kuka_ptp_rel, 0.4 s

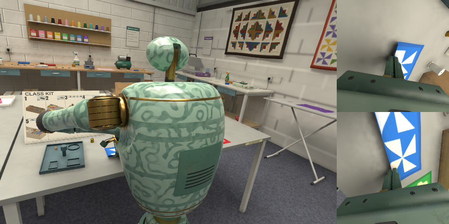R joints 103 5 -128 131 78 -95 82, 338 -54 818, 41 -4 -91, 90 -9 42, 2. L joints 78 34 -107 138 68 -110 49, 354 105 819, 41 -4 -91, 91 -8 41, 2. Torso joints 281. Base. Camera -493 395 1368, 78 -54 -31, -54 -84 10

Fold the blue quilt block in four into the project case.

R: PTP_REL {A1 0.54, A2 -1.06, A3 -0.75, A4 0.16, A5 -0.15, A6 0.39, A7 1.19}
R: GRIP(0.3)
L: PTP_REL {A1 -0.17, A2 -0.19, A3 -0.29, A4 0.20, A5 -0.23, A6 -0.59, A7 0.61}
L: GRIP(0.0)
SET_torso({t1 -0.9})
